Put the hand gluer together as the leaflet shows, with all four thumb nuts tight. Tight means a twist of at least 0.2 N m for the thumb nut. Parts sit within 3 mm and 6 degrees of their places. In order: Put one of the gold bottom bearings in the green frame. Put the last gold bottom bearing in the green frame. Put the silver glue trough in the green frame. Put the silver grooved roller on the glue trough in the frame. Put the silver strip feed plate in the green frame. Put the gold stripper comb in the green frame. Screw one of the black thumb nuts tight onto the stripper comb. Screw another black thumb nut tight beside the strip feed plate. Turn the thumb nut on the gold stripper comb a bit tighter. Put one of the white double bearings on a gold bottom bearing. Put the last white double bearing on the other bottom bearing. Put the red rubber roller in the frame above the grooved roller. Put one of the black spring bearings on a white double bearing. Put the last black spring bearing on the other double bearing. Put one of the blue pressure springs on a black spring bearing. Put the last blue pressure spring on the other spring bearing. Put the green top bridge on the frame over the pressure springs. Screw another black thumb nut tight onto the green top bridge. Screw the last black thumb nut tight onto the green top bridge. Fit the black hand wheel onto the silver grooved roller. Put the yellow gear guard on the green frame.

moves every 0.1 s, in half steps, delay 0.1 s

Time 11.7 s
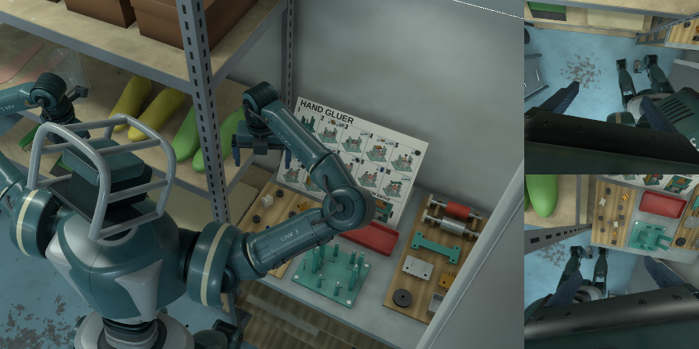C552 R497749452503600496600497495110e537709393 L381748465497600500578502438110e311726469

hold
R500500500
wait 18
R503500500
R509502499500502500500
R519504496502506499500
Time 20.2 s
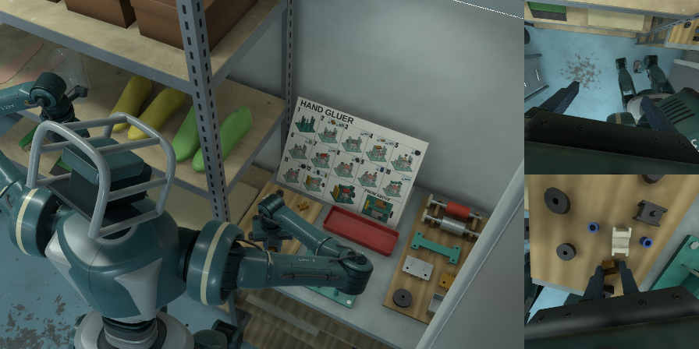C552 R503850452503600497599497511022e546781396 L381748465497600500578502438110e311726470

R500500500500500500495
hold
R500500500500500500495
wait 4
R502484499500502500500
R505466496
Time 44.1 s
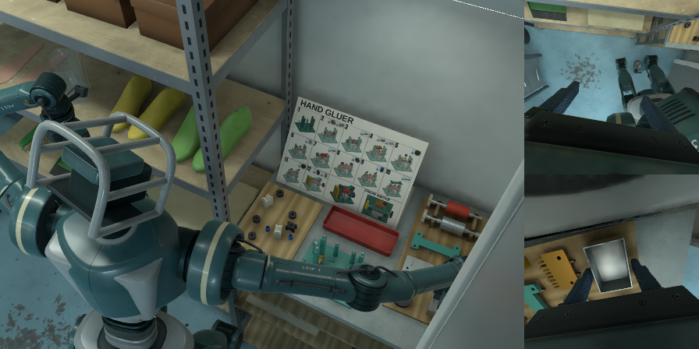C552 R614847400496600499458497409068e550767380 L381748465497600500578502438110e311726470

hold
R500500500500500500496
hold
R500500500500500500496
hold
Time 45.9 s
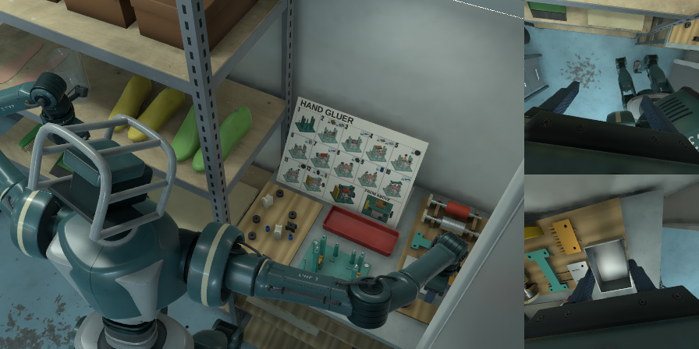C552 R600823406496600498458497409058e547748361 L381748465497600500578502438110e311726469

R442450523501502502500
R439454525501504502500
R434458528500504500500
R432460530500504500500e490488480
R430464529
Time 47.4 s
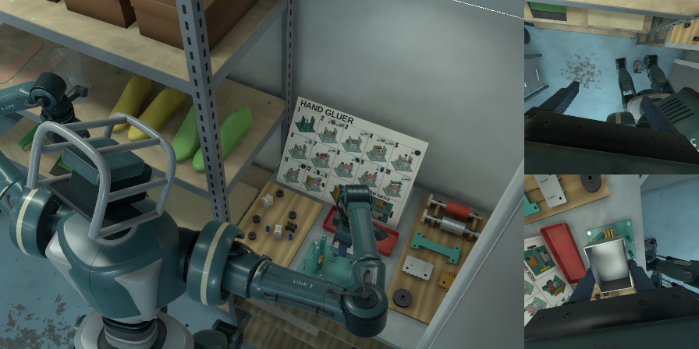C552 R544808430496600499455497411058e545744357 L381748465497600500578502438110e311726469

R481518509
R494522502
R499530498
R500538497
R500542500
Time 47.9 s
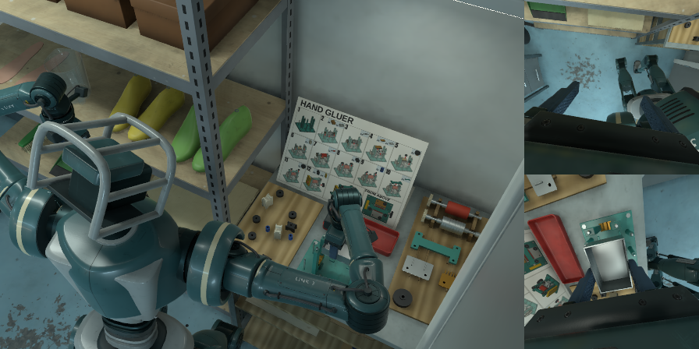C552 R541816431495600499455497411058e546745359 L381748465497600500578502438110e311726469

R501542502
R501540502
R500540500
R498540501
R497538500
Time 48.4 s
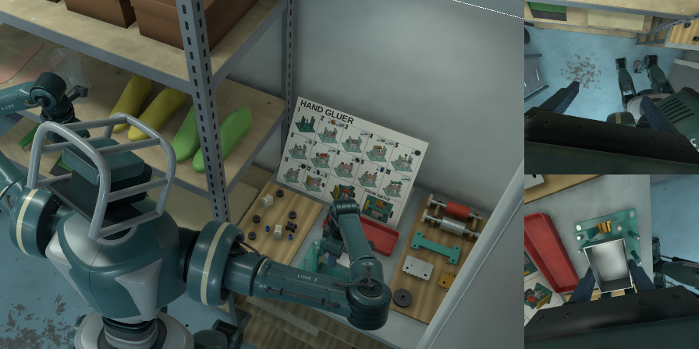C552 R541828431495600499455497411058e547748362 L381748465497600500578502438110e311726469

R499530498
R502520499
R502510499
hold
hold
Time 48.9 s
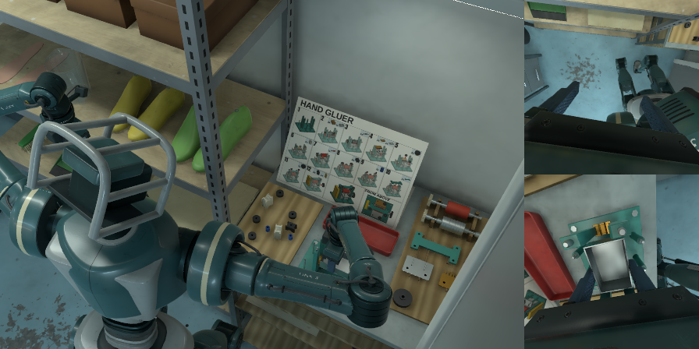C552 R542833431495600499455497411058e548750363 L381748465497600500578502438110e311726469

hold
R500500500
R500506500
R500510500
R500510500
R500510500
R500512500
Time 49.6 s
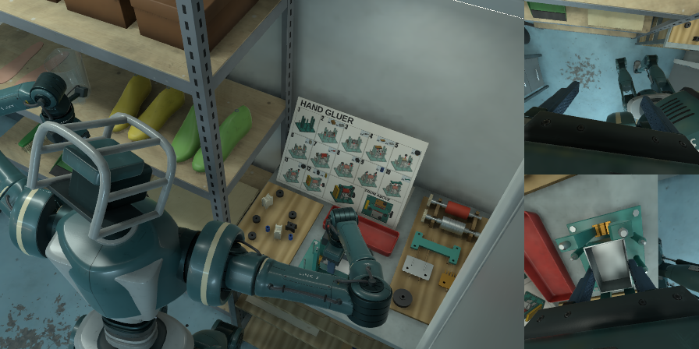C552 R542835431495600499455497411058e548750364 L381748465497600500578502438110e311726469

R500510500
R500510500
R500510500
R500510500
R500508500
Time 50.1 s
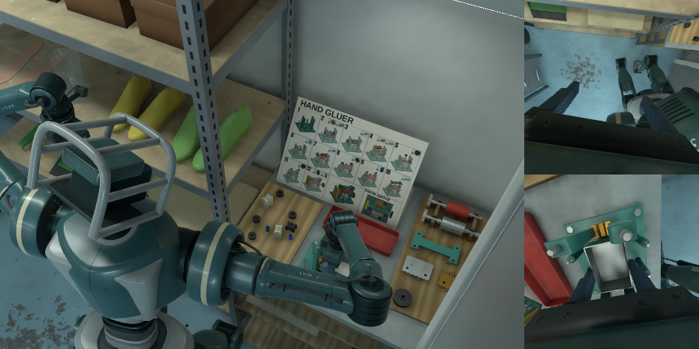C552 R542839431495600499455497411058e548752365 L381748465497600500578502438110e311726469

R500508500
R500510500
R500510500
R500510500
R500510500
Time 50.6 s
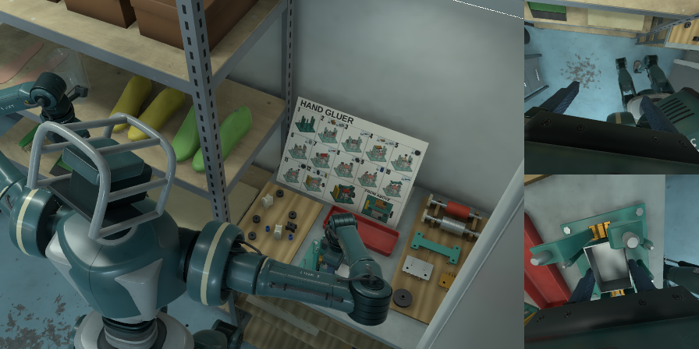C552 R542842431495600499455497411058e549753366 L381748465497600500578502438110e311726469

R500508500
R500506500
R500506500
R500506500
R500504500
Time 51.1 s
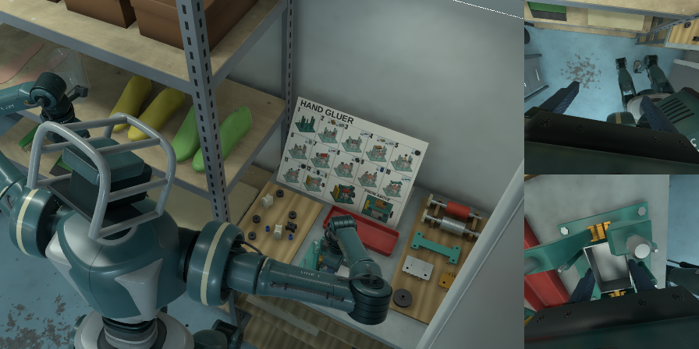C552 R542844431495600499455497411058e549754367 L381748465497600500578502438110e311726469

R498504501
R498504501
R500504500
R500504500
R500506500
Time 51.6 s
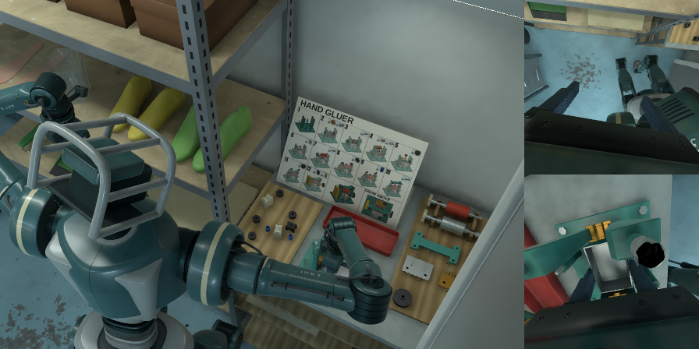C552 R542846431495600499455497411058e549755367 L381748465497600500578502438110e311726469

hold
hold
hold
R500500500500502500514
R500500500500502500508
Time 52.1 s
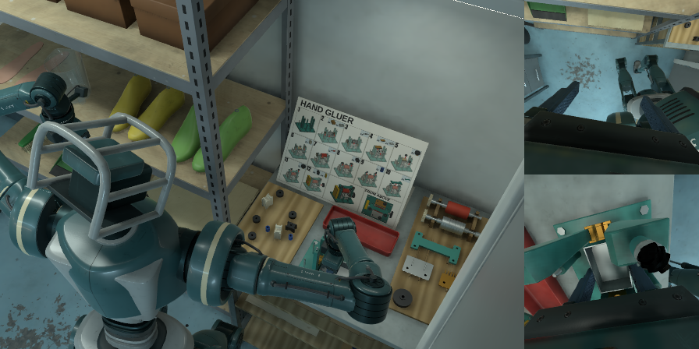C552 R542846431495600499455497411058e549755368 L381748465497600500578502438110e311726469

hold
R500500500
hold
hold
R500484500
R500464500
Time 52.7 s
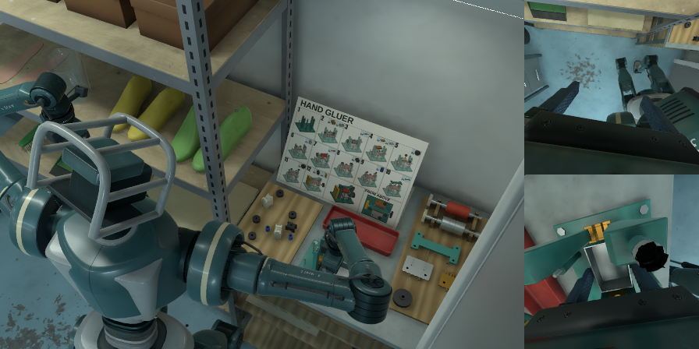C552 R542846431495600499454497411066e549755367 L381748465497600500578502438110e311726469

R500440500
R499424498
R499418498
R500420500e491484477
R506424505500500500500
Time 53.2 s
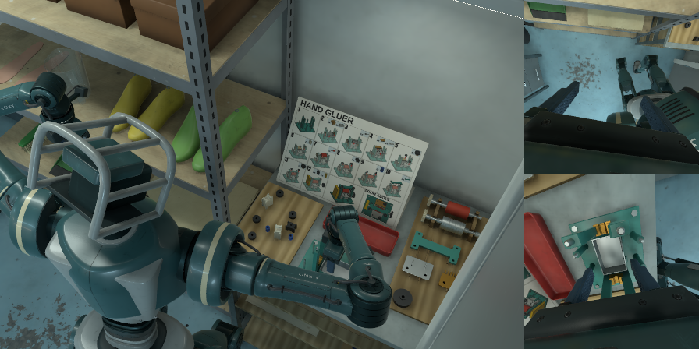C552 R542828431495600499454497411066e547748361 L381748465497600500578502438110e311726469

R515428511503500498500
R537440520509502496500
R556456529514504492496
R570478531516504491500
R578496529515504494500
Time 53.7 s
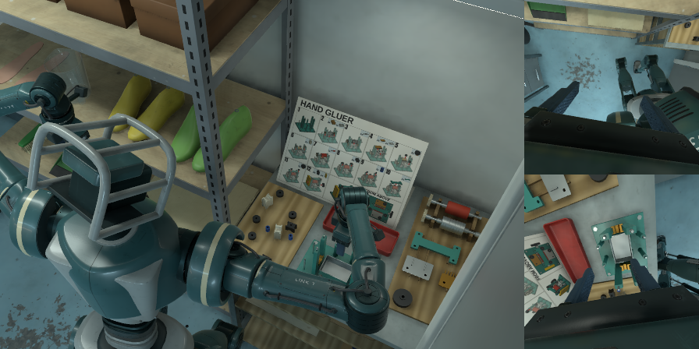C552 R551812436500600507453506412062e546746359 L381748465497600500578502438110e311726469

R579504527515504494497
R579506527514506492500
R581508525514506492496
R582508524514506492500
R579512517514504492500
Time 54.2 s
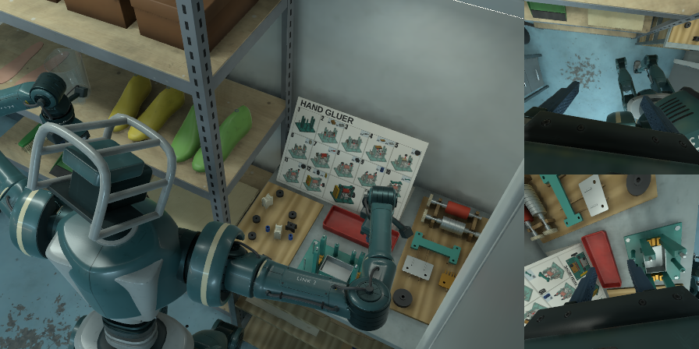C552 R573814443506598520449521416055e547750363 L381748465497600500578502438110e311726469

R577516511511504492500
R575520504507504492500
R576526502505504494500
R576530502505504494500
R577530501507504492500
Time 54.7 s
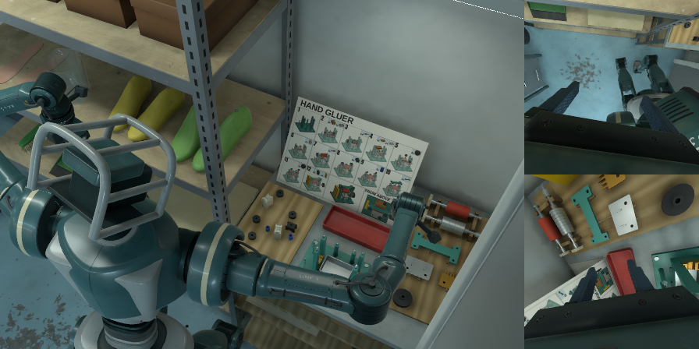C552 R594820446513595528448530420055e549755369 L381748465497600500578502438110e311726469

R578528498506504491500
R578526495504504492500
R578528498505504494500e506528545
R577528501507504492500
R564520503505504494500
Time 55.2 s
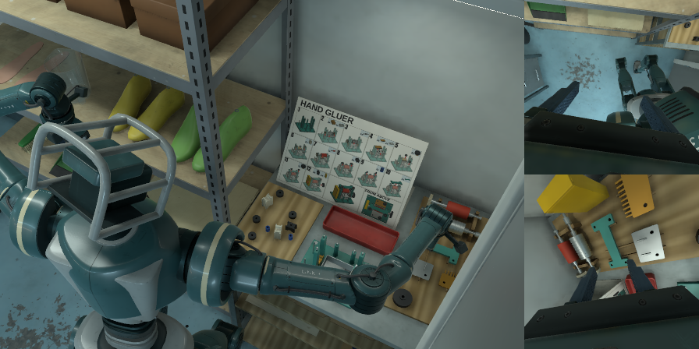C552 R615828445520593532447538424055e551763380 L381748465497600500578502438110e311726469

R544516500504502495500
R523506501
hold
hold
hold
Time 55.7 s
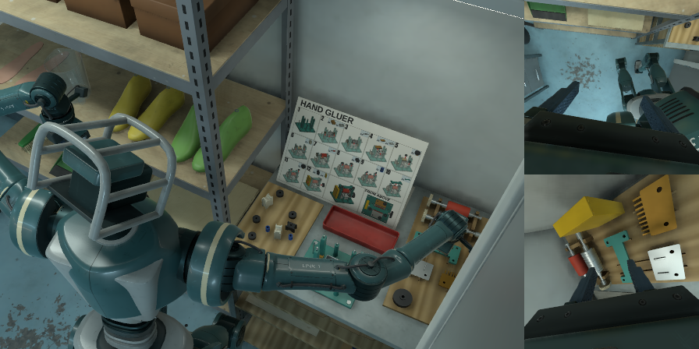C552 R623830445523591534447541426055e550766386 L381748465497600500578502438110e311726469

hold
B498496504
B495489511
B492481518
B489475524
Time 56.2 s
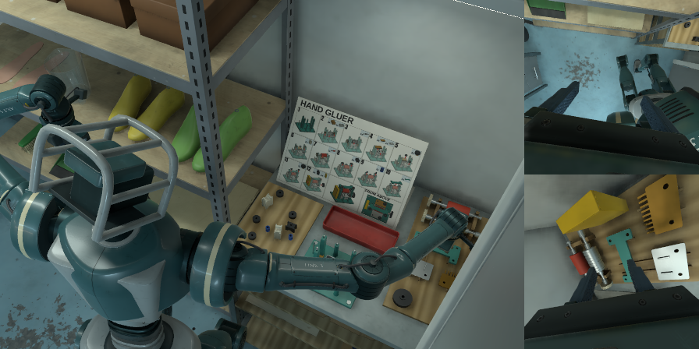C552 R625830449522591535450541424055e554766387 L382748461497600500580502440110e312726463

B487471529
B486468532
B486468532
B487469530
B488473526
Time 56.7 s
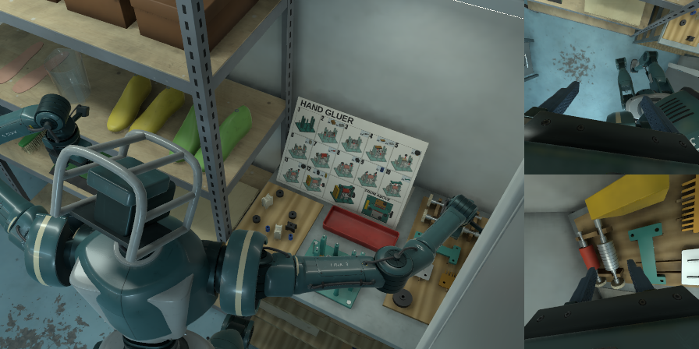C552 R631831461517591537459541419055e568766391 L389748445497600499586502450110e319726439

B491479521
B494486515
B497493508
hold
hold
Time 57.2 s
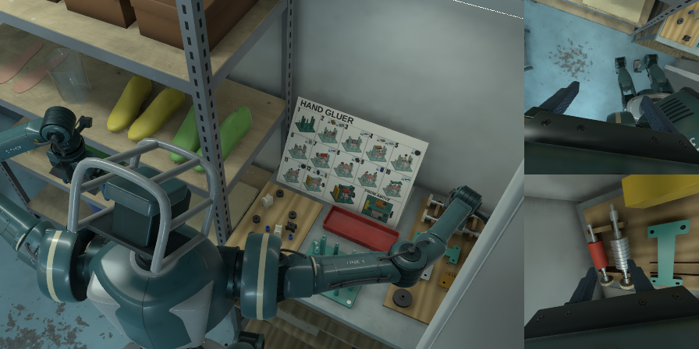C552 R633831466516591538463541417055e574766394 L392748439497600499589502454110e323726430

hold
hold
hold
R499510498503500498500
R498522497508500494500
R495534494514500492500
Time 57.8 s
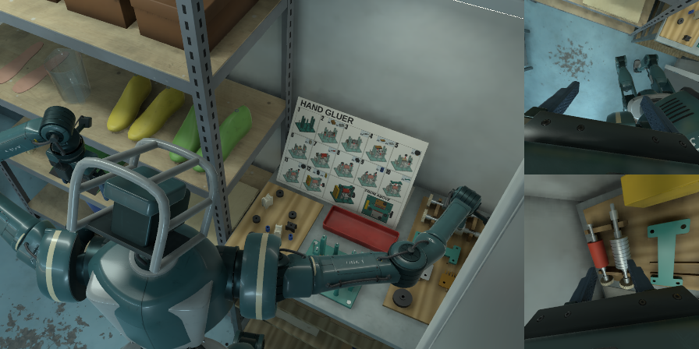C552 R633832466517590540463543418055e574766391 L392748439497600499589502454110e323726430

R496540491517500493500
R496536491514500492500
R498526494511500495500
R500520500
R503518508
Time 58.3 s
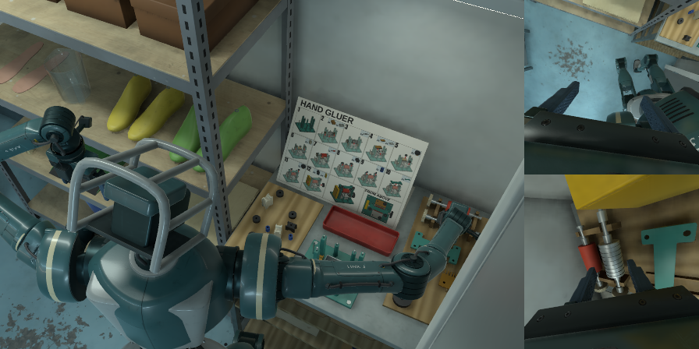C552 R632841464522584550466555423055e575767386 L392748439497600499589502454110e323726430

R505518511
R507518512
R507518512
R504518512
R503512508
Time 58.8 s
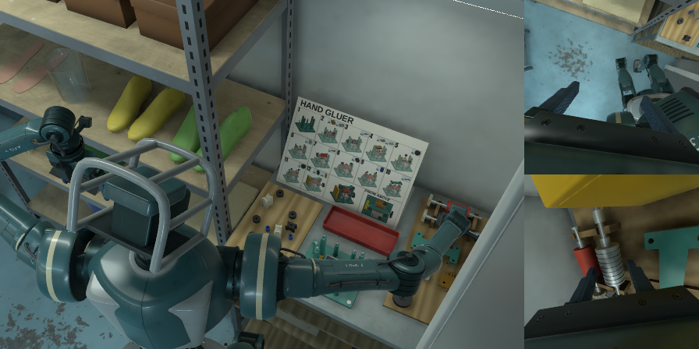C552 R634846468522584550466555423055e573773392 L392748439497600499589502454110e323726430

hold
hold
R500500500
R500500500499500498460
R500500500500500500460
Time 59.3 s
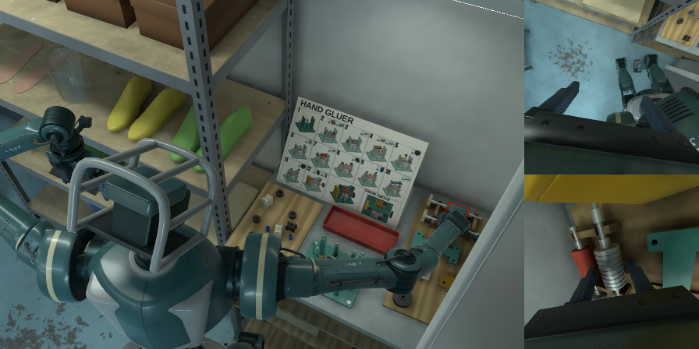C552 R634847468522584550466555423051e572773393 L392748439497600499589502454110e323726430

R500500500500500500460
R500500500500500500460
R500500500500500500490
R500500500500500500490
R500500500500500500490
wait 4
R500490500
R500482500
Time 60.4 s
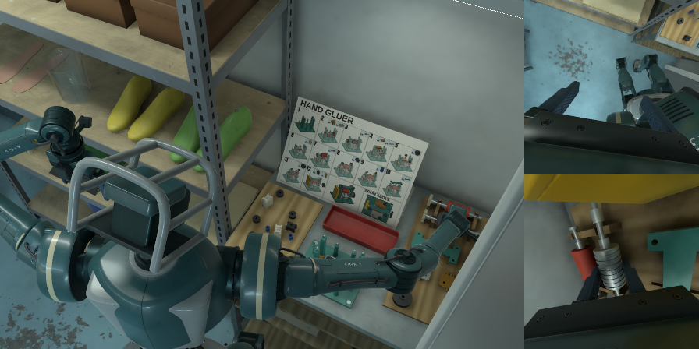C552 R634847468522584550466555423039e573773393 L392748439497600499589502454110e323726430

R502474499
R500472500
R500468500
R499464498
R496454498498500501500
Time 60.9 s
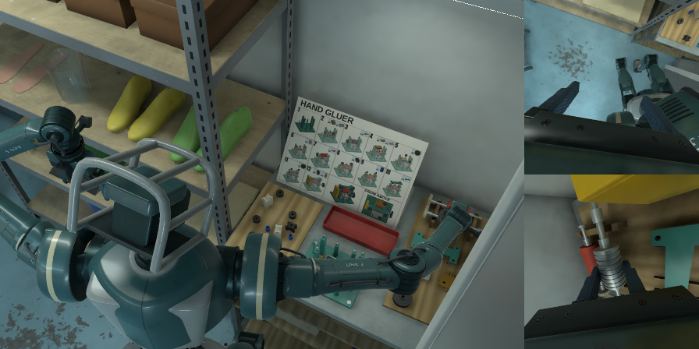C552 R634841468522584550466555423039e574769390 L392748439497600499589502454110e323726430

R498444497497500502500
R498440497491500504500
R496440495486500508500
R496440495486500508500
R496440495486500508500
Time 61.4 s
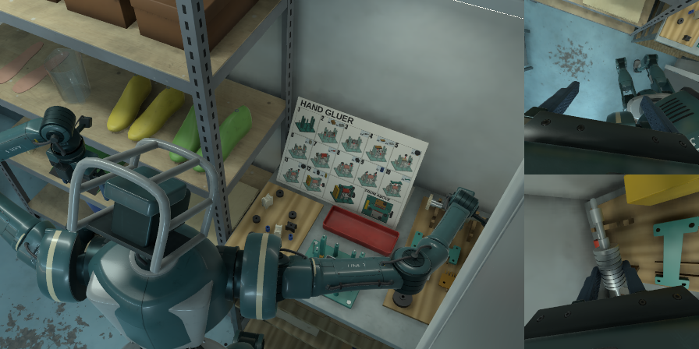C552 R633826467518589542464546419039e575763389 L392748439497600499589502454110e323726430

R496440495484500509500
R496442495484498509500
R496452495488498507500
R496466498492500503500
R499482498497500502500
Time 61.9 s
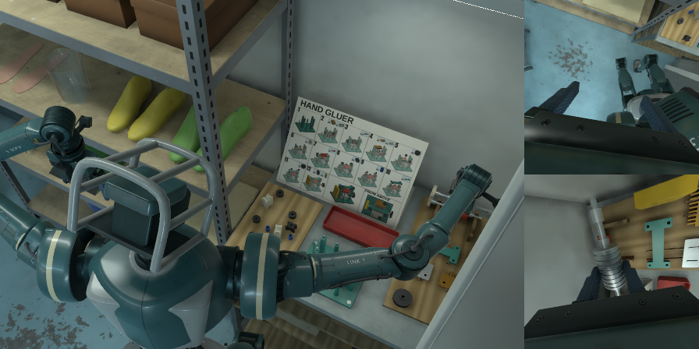C552 R632811465512595530462533414039e574761396 L392748439497600499589502454110e323726430

hold
hold
hold
B500501500
B502505499
